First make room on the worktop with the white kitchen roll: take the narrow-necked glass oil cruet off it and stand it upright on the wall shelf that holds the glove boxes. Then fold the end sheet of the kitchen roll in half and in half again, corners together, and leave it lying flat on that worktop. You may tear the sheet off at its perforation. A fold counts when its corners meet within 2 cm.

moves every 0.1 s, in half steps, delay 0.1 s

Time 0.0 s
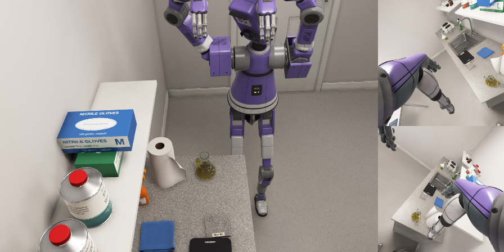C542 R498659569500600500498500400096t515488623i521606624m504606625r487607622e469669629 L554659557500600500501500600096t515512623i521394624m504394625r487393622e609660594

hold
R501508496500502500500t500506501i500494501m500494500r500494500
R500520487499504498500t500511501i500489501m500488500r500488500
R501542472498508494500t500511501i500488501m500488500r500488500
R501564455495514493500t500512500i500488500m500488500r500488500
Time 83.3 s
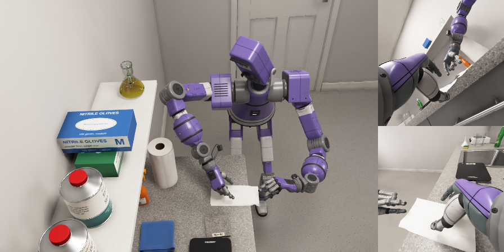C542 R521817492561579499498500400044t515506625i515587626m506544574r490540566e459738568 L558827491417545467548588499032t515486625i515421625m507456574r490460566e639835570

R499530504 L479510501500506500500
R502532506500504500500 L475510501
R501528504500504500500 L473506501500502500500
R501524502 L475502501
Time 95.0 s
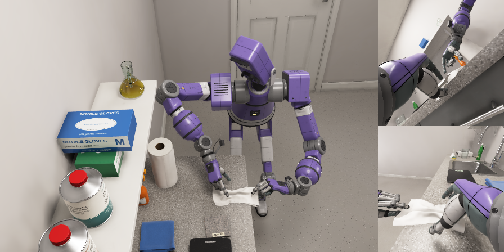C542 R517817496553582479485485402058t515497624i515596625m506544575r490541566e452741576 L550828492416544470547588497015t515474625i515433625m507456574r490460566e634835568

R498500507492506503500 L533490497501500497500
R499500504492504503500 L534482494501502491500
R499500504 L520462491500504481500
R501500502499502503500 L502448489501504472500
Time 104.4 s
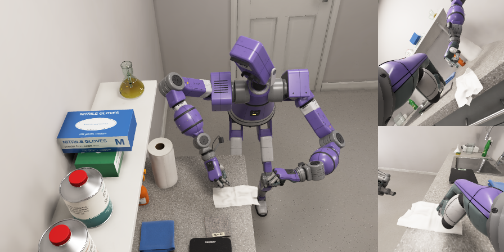C542 R517811496553584490491494401000t521544580i517548624m506544574r490541567e459731576 L560810489428564473567574496000t521456580i518454624m506457575r490460566e650817557

hold
L500500500
Li499498501
Lt500499508i498490503
Lt498508529i497471505
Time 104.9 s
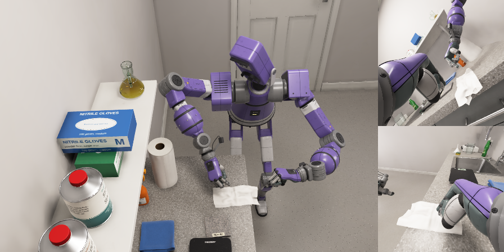C542 R517812496553584490491494401000t521544580i517548624m506544574r490541567e459731576 L560810489428564473567574496000t521456580i517453624m506457575r490460566e650817557

Lt496532542i498454502
Lt495550534i499452497
Lt496548515
Lt498528501i500483496
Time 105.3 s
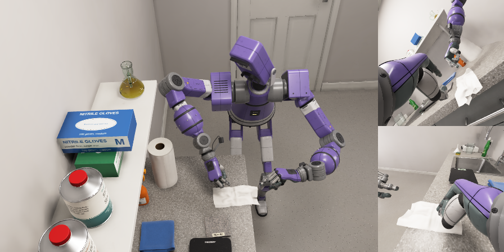C542 R517812496553584490491494401000t521544580i517548624m506544574r490541567e459731576 L560810489428564473567574496047t516493625i515404627m506457575r490460566e650817557

Lt499512497
Lt500504499
hold
hold
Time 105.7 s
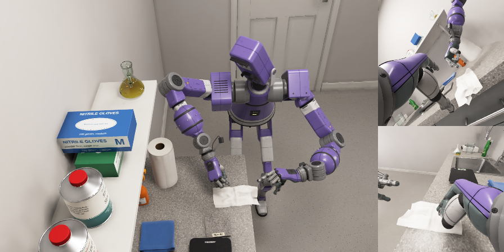C542 R517812496553584490491494401000t521544580i517548624m506544574r490541567e459731576 L560810489428564473567574496071t515512623i515396624m506457575r490460566e650817557

hold
L500504500499500503500t500497501i500503501
L501510502499498504500t500492501i500508501
L501518504499496509500t500489501i500512501
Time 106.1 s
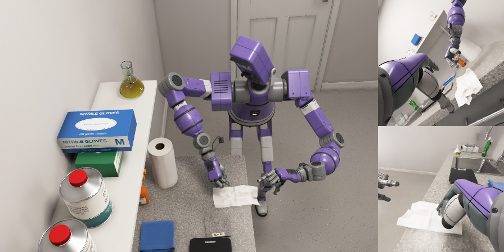C542 R517812496553584490491494401000t521544580i517548624m506544574r490541567e459731576 L560811489427563472566575496066t515509624i515400625m506457575r490460566e650818558

L501524504500496513500t500488500i500510500
L501528504499496515500t499489500
L501530504500496517500t499495500i500500499
L501530504500494517500t500497500
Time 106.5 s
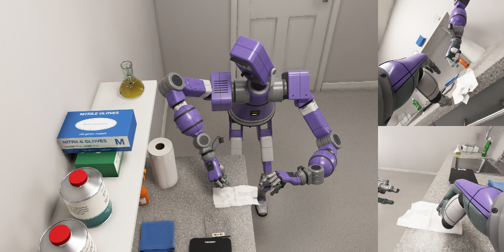C542 R517812496553584490491494401000t521544580i517548624m506544574r490541567e459731576 L560816490422554470558582498047t515496624i515410626m506457575r490460566e647825564

L501530504499494515500t501489500i501510500m500500498r500500499
L501530504499494515500t500498500i500502500m500500499r501500500
L501532504500494517500t500493500i500507500
L499530504500496517500t500504500i500497500m500500501
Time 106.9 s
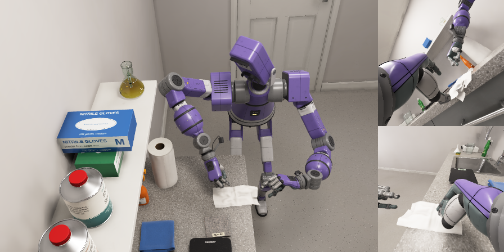C542 R517812496553584490491494401000t521544580i517548624m506544574r490541567e459731576 L561822491417545466547588500040t515490624i515414626m506457574r491460566e643833570

L499530504499496515500
L501528504499494515500i500497500r499500500
L501526504500494513500
L499520504500498511500
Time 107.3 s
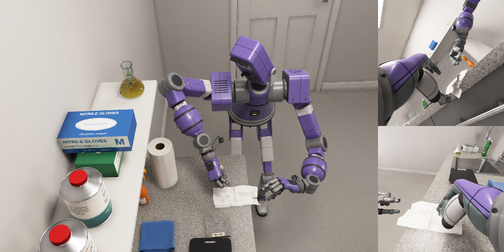C542 R517812496553584490491494401000t521544580i517548624m506544574r490541567e459731576 L561828492414535463538593501043t515493624i515413626m506457574r490460566e637838575

L501512502500498506500
L500506500
hold
hold
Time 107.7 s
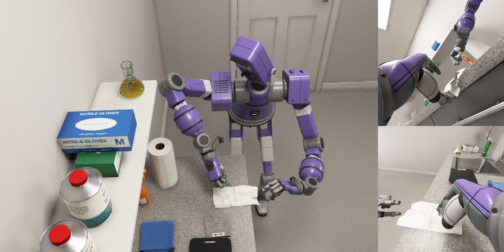C542 R517812496553584490491494401000t521544580i517548624m506544574r490541567e459731576 L561829492413533462535594501043t515493624i515413626m506457574r490460566e635839576

hold
R506508498499500498500 L499500503t500494500i500505500
R509516495497498499500 L499500504t500489500i500510500
R515528488496494499500 L496502506t500488500i500511500
R522538484494492500500 L494502508t500496500i500504500
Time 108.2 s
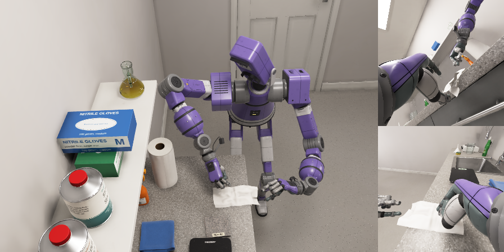C542 R518814495554584490492493401000t521544580i517548624m506544574r490541567e457736573 L560829492414533462535594501033t515486625i515420626m506457574r490460566e636840576

R522542484494494500500 L493504511t501483497i502517497m500500498r500500498
R517538488494496500500 L495504510t500499500i500503500m500499500r501500500
R510530492 L495502510t500492499i500511499m500500499
R506524498 L493500511t499506501i498494501m500500501r500500501
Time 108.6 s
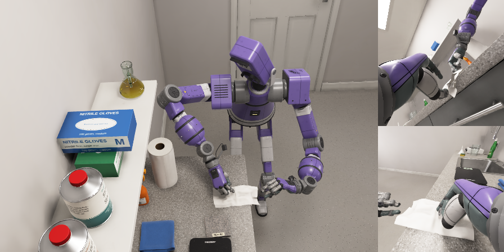C542 R522822492554584489496489401000t521544580i517548624m506544574r490541567e455746568 L559830494414533462535594501018t516476624i516430625m506456574r490460565e636840578

R502520499e494518496 L493502511i499496500
R500518500e496516495 L495504510e491508510
R500516500e497514497 L494502508e491508510
R500512500e497512499 L493502509e494506508
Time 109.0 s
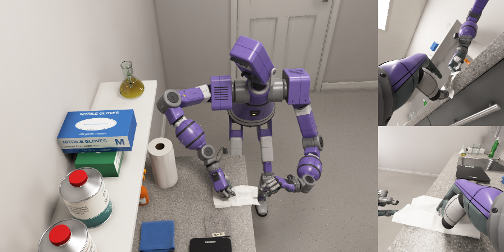C542 R523826492554583488496489401000t521544580i517548624m506544574r490541567e454750567 L558831497414533462535594501023t515480624i515426625m506457574r490460566e635842580

R500506500e497506499 L488500508e496504506
Re500502500 L481502507e492504503
L472502504e487504498
L464502500e481502494
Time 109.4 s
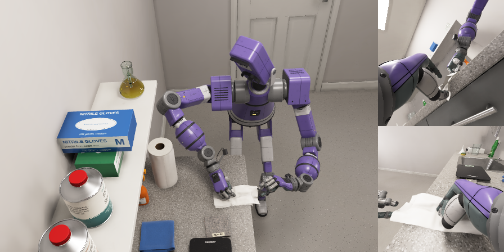C542 R523827492554583488496489401000t521544580i517547624m506544574r490541567e454750567 L555831498414533462535594501024t515480624i515426625m506457574r490460566e633842581

L461500499
L463498498
L471492497
L480486497
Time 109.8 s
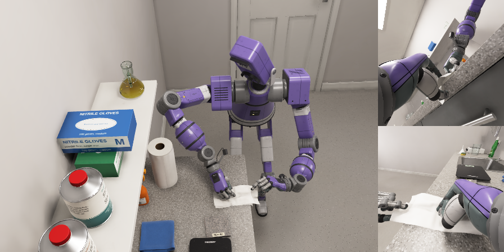C542 R523827492554583488496488401000t521544580i517547624m506544574r490541567e454750567 L547831498413533462535594501024t515480624i515426625m506457574r490460566e629843579

L489482493
L495480493
L502484487
L503488480
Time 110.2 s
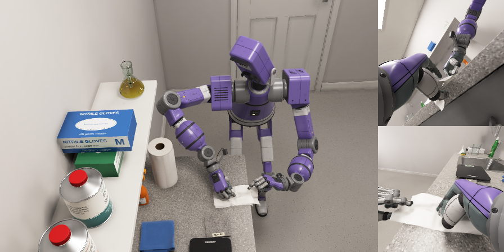C542 R523827492554583488496488401000t521544580i517547624m506544574r490541567e454750567 L545827497414533462535594501024t515480624i515426625m506457574r490460566e629841576

L503494478
L502496476
L502496476
L503496478
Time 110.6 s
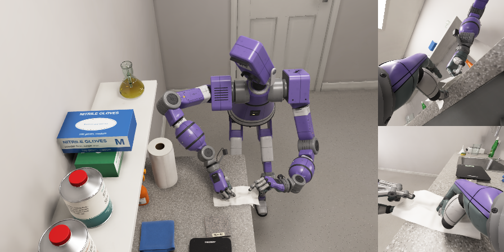C542 R523827492554583488496488401000t521544580i517547624m506544574r490541567e454750567 L546825492413533462535594501024t515480624i515426625m506457574r490460566e628840572

L503498484
L500500489
hold
L499500498
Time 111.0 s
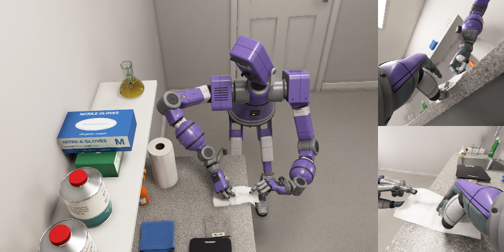C542 R523827492554583488496488401000t521544580i517547624m506544574r490541567e454750567 L546825489413533462535594501024t515480624i515426625m506457574r490460566e627839570

hold
Ri500501500
Lt500496500i500502500
Ri500502500 Lt500494500i500504500
Ri499504501 Li500504500
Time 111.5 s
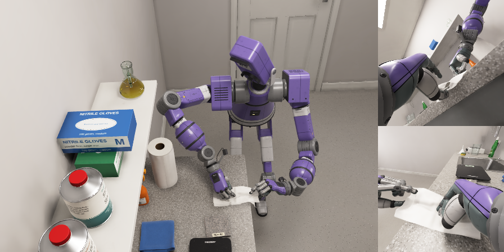C542 R523827492554583488496488401000t521544580i517548624m506544574r490541567e454750567 L546825489414533462535594501022t515479624i515427625m506457574r490460566e627839570

Ri499505501 Lt500496500i500504500
Ri499506502 Lt500496500i500504500
Ri500499500 Lt500496500i500504500
Ri500498500 Lt500496500i500504500
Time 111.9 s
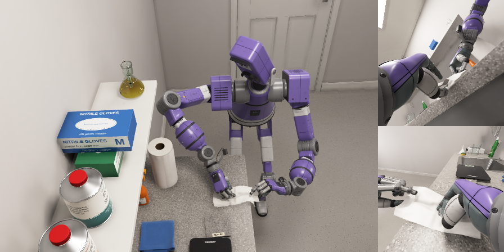C542 R523827492554583488496489401000t521544580i517549624m506544574r490541567e454750567 L546825489414533462535594501014t515473624i515432625m506457574r490460566e627839570

Ri500497499 Lt500496500i500504500
Ri500499499 Lt500496500i500504500
Ri500498499 Lt500496500i500505500
Lt500496500i500505500
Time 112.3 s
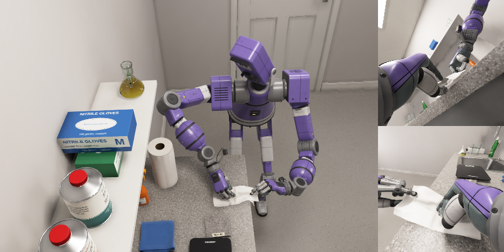C542 R523827492554583488496489401000t521544580i517547624m506544574r490541567e454750567 L546825489414533462535594501007t515468624i515436625m506457574r490460566e627839570

Ri501495498 Lt500496500i500505500
Ri500497499 Lt500496500i501505500
Ri501497499 Lt500496500i501505500
Ri501497499 Lt500496500i501505500
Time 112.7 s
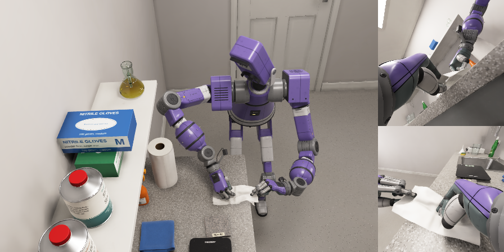C542 R523827492554583488496489401000t521544580i518544622m506544574r490541567e454750567 L546825489414533462535594501000t515463624i516442626m506457574r490460566e627839570

Ri501495498 Lt500496500i500505500
Lt500495500i500505500
Ri500498499 Lt500495500i501506499
Ri499505503 Lt500493499i501507498
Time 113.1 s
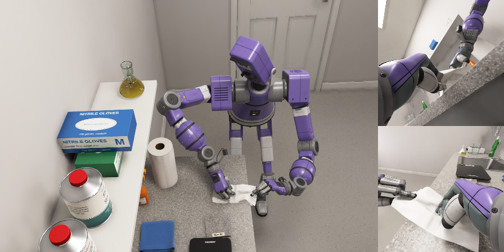C542 R523827492554583488496489401000t521544580i519539621m506544574r490541567e454750567 L546825489414533462535594501000t515461625i516446626m506457574r490460566e627839570

Ri498507503
Ri499507503 Lt500494498
Ri499506502 Lt501490496i502511496m500500498r500500498
Lt501487495i502515495m500500497r500500497
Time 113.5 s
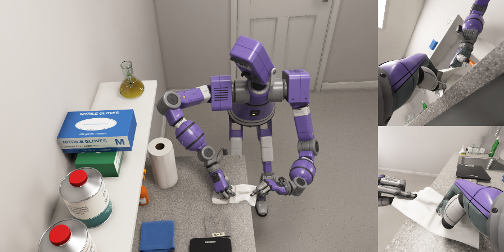C542 R523827492554583488496489401000t521544580i518544623m506544574r490541567e454750567 L546825489414533462535594501000t515460625i516445626m506456574r490460566e627839570

Ri499505502 Lm500500497
Ri499506502 Lm500500497r500500497
Ri499505502 Lm500500497r500500497
Ri499504501 Lm500500497
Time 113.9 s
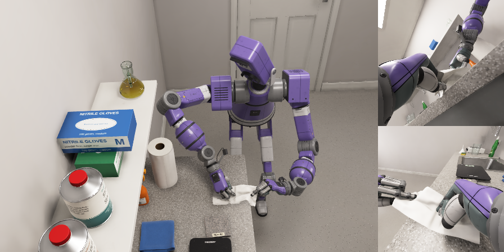C542 R523827492554583488496489401000t521544580i517547624m506544574r490541567e454750567 L546825489414533462535594501000t515461625i516447626m506456570r490460562e627839570

Ri499504501 L497502499m500500497r500500497
Lm500500497
Ri499505502 Lm500500497r500499497
L498500501m500500497
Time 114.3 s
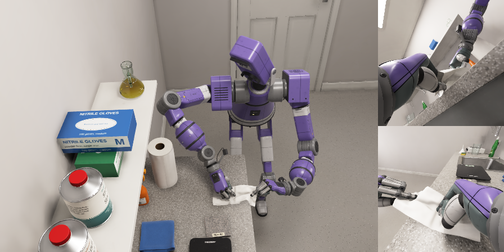C542 R523827492554583488496489401000t521544580i517546624m506544574r490541567e454750567 L546825489414533462535594501000t515461625i516447626m506456566r490460559e627839570

Lm500500497r500499498
L496502499m500499498r500499499
Ri499503501 Lr500499499
L497502499m500499499r500499499
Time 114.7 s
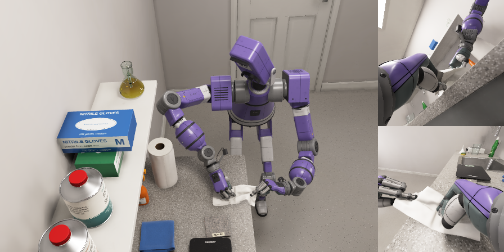C542 R523827492554583488496489401000t521544580i517548624m506544574r490541567e454750567 L545825489413533462535594501000t515461625i516447626m506456563r490458557e626839570

Lr500499499
Ri499504501 L497502499
Ri499505501
Ri499504501
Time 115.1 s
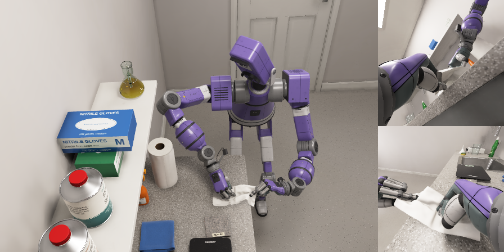C542 R523827492554583488496489401000t521544580i517548624m506544574r490541567e454750567 L545826489413533462535594501000t515461625i516447626m506455562r490457556e626839570

Ri499507502
Ri498508502
hold
Ri499503501
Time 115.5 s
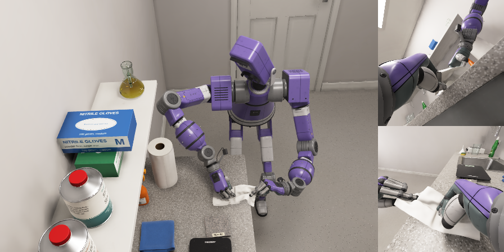C542 R523827492554583488496489401000t521544580i517550625m506544574r490541567e454750567 L545825489413533462535594501000t515461625i516447626m506455562r490457555e626839570

Ri500501501
Ri500499500
L502498499
L506496500499500498500
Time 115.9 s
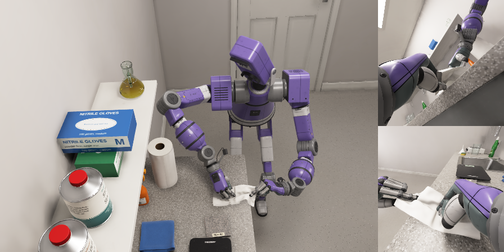C542 R523827492554583488496489401000t521544580i517549625m506544574r490541567e454750567 L545825489414533462535594501000t515461625i516447626m506455562r490457556e626839570

Ri500502500 L511492502500500494500
L512488504501500491500
Ri500497499 L511490502501500491500
Ri500495499 L506494500
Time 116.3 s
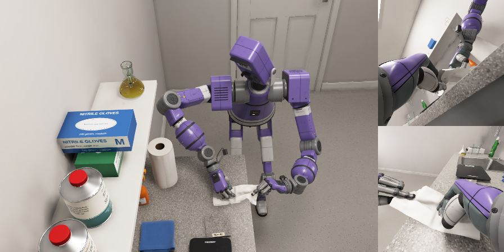C542 R523827492554583488496489401000t521544580i517549624m506544574r490541567e454750567 L547824489415537462540592502000t515461625i516447626m506455562r490457555e631837570

Ri501494498 L504496499499500498500
Ri501496498
Ri501496498
Ri500498499
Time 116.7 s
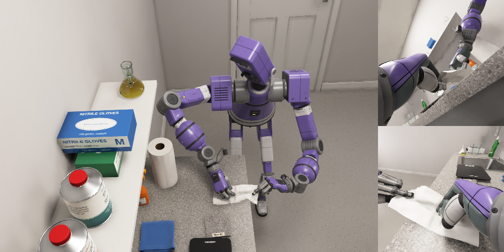C542 R523827492554583488496489401000t521544580i518543622m506544574r490541567e454750567 L548823489416538462541591501000t515461625i516447626m506455562r490457555e632837569

hold
Ri500497499
L498500501499500498500
Ri500497499 L496496501500500494500
L494488502499500490500
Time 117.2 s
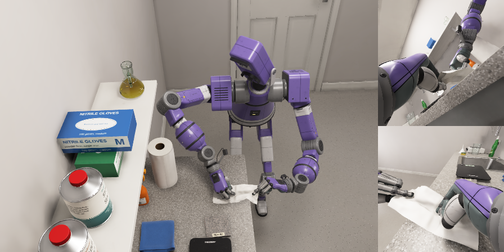C542 R523827492554583488496489401000t521544580i519540621m506544574r490541567e454750567 L547823489416539462542591501000t515461625i516447626m506455562r490457555e633836569

Ri499503502 L488478502497500480500
Ri499507503 L480468503498502471500
Ri499507503 L477462502497500467500
Ri499507503 L475462502496500465500e540422441
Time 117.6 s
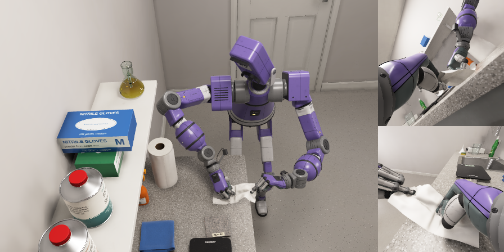C542 R523827492554583488496489401000t521544580i518543623m506544574r490541567e454750567 L544818490423552462556583500000t515461625i516447626m506455562r490457555e641826560

Ri499506502 L472466506495500463500
Ri499505502 L470468504495500463500
Ri499505501 L468470505495500463500
L468474505498502465500
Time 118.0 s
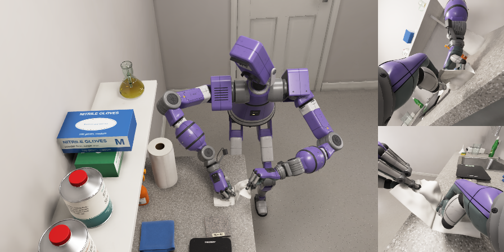C542 R523827492554583488496489401000t521544580i518546624m506544574r490541567e454750567 L539812490440568459576565497000t515461625i516447626m506455562r490457555e645808548

Ri499505502 L465476504498500465500
Ri498508503 L461480503497500463500
L461484503495500463500
Ri499504501 L461488503495500463500
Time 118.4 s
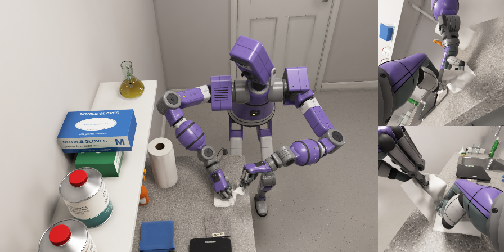C542 R523827492554583488496489401000t521544580i517549625m506544574r490541567e454750567 L532808491459581457590543495000t515461625i516447626m506455562r490457555e637795539

Ri500501500 L460492506496500465500
L460494506497500469500
L468498505496500478500
Ri499503501 L478498504497500486500
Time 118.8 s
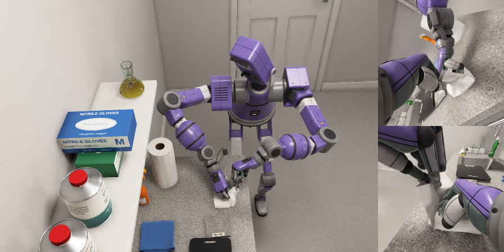C542 R523827492554583488496489401000t521544580i517548625m506544574r490541567e454750567 L525807492479587455598521495000t515461625i516447626m506455562r490457555e625786533

Ri499504501
Ri499503501 L496500499499500498500
hold
L500500500
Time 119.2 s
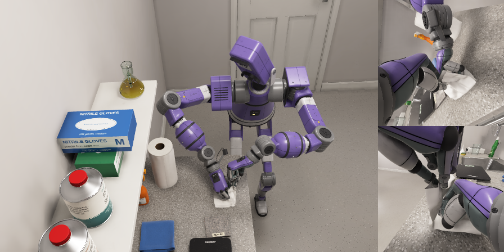C542 R523827492554583488496489401000t521544580i517549625m506544574r490541567e454750567 L523807492483587454599516494000t515461625i516447626m506455562r490457555e623785533

Ri499502500
hold
Ri500501500
hold
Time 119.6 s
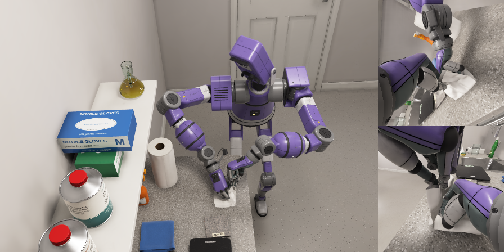C542 R523827492554583488496489401000t521544580i517550625m506544574r490541567e454750567 L523807492483587454598516494000t515461625i516447626m506455562r490457555e623785533

Ri499501501
Ri499500500
Ri500499500
hold
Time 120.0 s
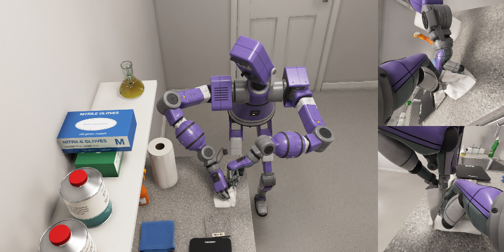C542 R523827492554583488496488401000t521544580i517549625m506544574r490541567e454750567 L523807492483587454598516494000t515461625i516447626m506455562r490457555e623785533

hold
hold
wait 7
Ri500499499
hold
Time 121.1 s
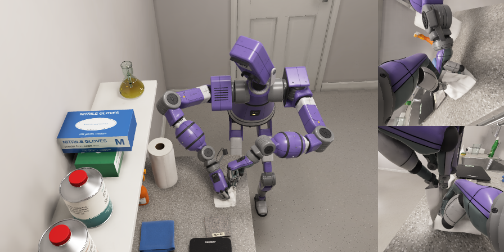C542 R523827492554583488496488401000t521544580i517548625m506544574r490541567e454750567 L523807492483587454598516494000t515461625i516447626m506455562r490457555e623785533

hold
Ri500499500
Ri499500500
Ri500498500
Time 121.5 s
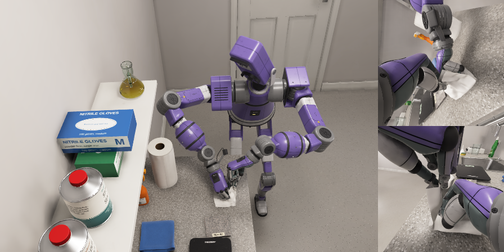C542 R523827492554583488496489401000t521544580i517547624m506544574r490541567e454750567 L523807492483587454598516494000t515461625i516447626m506455562r490457555e623785533

Ri500498499
Ri500497499
Ri501496498
hold
Ri500497499
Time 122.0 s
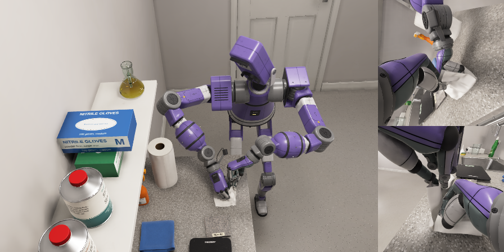C542 R523827492554583488496489401000t521544580i518543622m506544574r490541567e454750567 L523807492483587454598516494000t515461625i516447626m506455562r490457555e623785533

Ri500498499
Ri500498499
hold
hold
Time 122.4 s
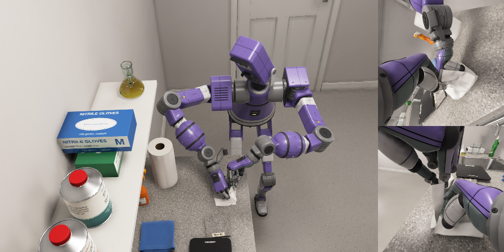C542 R523827492554583488496489401000t521544580i518541622m506544574r490541567e454750567 L523807492483587454598516494000t515461625i516447626m506455562r490457555e623785533

R498496501
R494492500
R482482498i499502501
R471474496503500501500i499504502
R460468495504500505500
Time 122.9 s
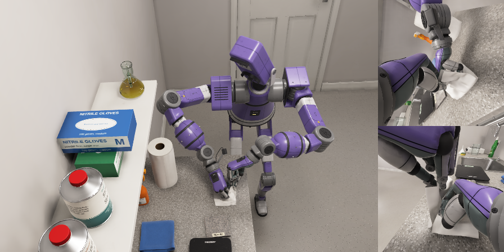C542 R520825492554583488496489401000t521544580i518542622m506544574r490541567e454746569 L523807492483587454598516494000t515461625i516447626m506455562r490457555e623785533

R452466496506502506500i499503501 L500500500
R442464504509508507500i499503501 L498500501
R435466515509514507500 L494502500501498497500
R431468533507522508500 L483506500501496491500
